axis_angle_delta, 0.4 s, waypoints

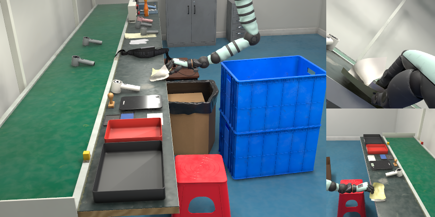R 401 17 27, 75 0 -66, 66 0 75, 0, tips 15 37 125, 21 51 126, 5 50 125, -11 48 122, -28 48 109. Base. Camera 463 2209 792, -1 -91 -42, -100 3 -4

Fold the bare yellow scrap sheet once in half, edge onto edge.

position: 0.0 0.0 4.5; rotation: 0.64 0.69 -0.34 0.1; thumb: 0.2 1.7 -0.6; index: -0.1 -0.9 -0.3; middle: 0.0 -0.2 -0.1; ring: 0.0 -0.2 -0.1; little: -0.1 0.1 0.0
